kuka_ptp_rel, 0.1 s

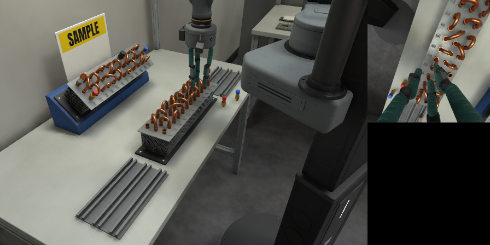R joints 58 -97 44 115 -2 23 29, 408 87 175, 0 3 -100, -1 100 3, 33. Torso joints 876. Base. Camera -292 692 678, 64 -49 -60, -61 -79 0

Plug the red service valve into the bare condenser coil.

PTP_REL {A1 1.69, A2 1.70, A3 -0.11, A4 1.08, A5 -0.32, A6 -0.51, A7 -1.54}
